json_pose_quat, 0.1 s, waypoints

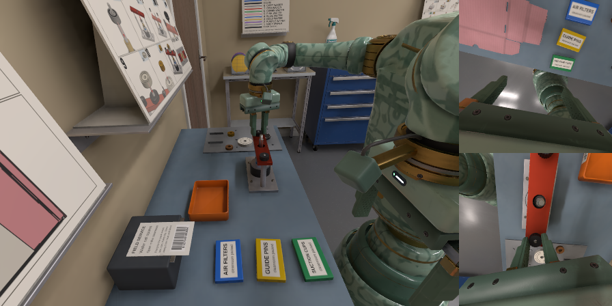R 446 -196 121, 1 0 -100, 95 31 1, 25. L 346 272 188, 0 0 -100, 0 -100 0, 110. Base. Camera 531 438 434, 2 -85 -53, -100 1 -4
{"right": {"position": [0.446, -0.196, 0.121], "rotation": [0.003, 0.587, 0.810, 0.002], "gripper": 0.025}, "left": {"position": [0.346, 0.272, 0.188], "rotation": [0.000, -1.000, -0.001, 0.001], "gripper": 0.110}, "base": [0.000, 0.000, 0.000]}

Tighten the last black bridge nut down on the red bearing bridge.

{"right": {"position": [0.445, -0.196, 0.120], "rotation": [0.002, 0.591, 0.807, 0.001], "gripper": 0.000}, "left": {"position": [0.347, 0.271, 0.187]}, "base": [0.000, 0.000, 0.001]}
